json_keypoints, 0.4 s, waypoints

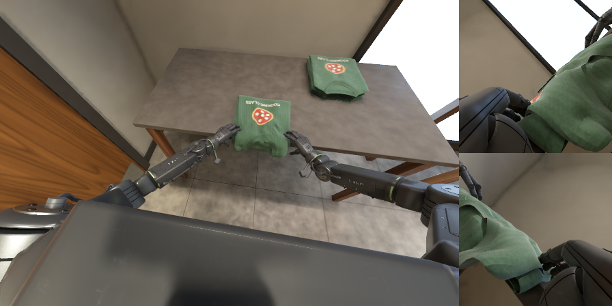R 556 -201 -14, 54 39 -74, 61 43 67, 81, tips 12 -10 103, 18 90 104, 3 91 105, -11 91 102, -23 86 87. L 555 61 -16, 53 -41 -74, -58 46 -67, 81, tips 13 10 103, 17 -90 104, 3 -92 105, -11 -91 102, -23 -88 86. Base. Camera 119 10 586, 50 8 -86, 16 -99 0
{"right": {"points": [490.3, -247.4, 75.6, 525.0, -222.5, -47.3, 586.3, -179.5, 19.9], "thumb": [12.3, -10.5, 103.2], "index": [17.7, 90.4, 103.8], "middle": [3.2, 90.6, 105.4], "ring": [-10.8, 90.6, 102.5], "little": [-23.1, 86.2, 86.7]}, "left": {"points": [491.8, 110.4, 73.3, 526.0, 83.6, -49.4, 584.7, 37.8, 18.2], "thumb": [12.7, 10.4, 103.3], "index": [17.1, -89.7, 103.7], "middle": [3.3, -91.8, 104.9], "ring": [-10.7, -90.8, 102.3], "little": [-23.4, -87.6, 85.9]}, "base": [0.0, 0.0, 0.000]}

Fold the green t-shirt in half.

{"right": {"points": [474.2, -245.8, 75.9, 508.5, -221.2, -47.2, 570.0, -178.0, 19.7], "thumb": [12.3, -10.6, 103.6], "index": [17.7, 88.7, 104.0], "middle": [3.3, 90.0, 105.5], "little": [-23.5, 88.2, 85.3]}, "left": {"points": [479.3, 108.9, 73.9, 513.6, 83.5, -48.9, 572.7, 38.1, 17.8], "thumb": [12.9, 9.6, 103.5], "index": [17.2, -88.9, 103.9], "middle": [3.2, -89.6, 104.8], "ring": [-10.7, -90.4, 102.4], "little": [-23.4, -86.9, 86.3]}, "base": [0.0, 0.1, 0.000]}
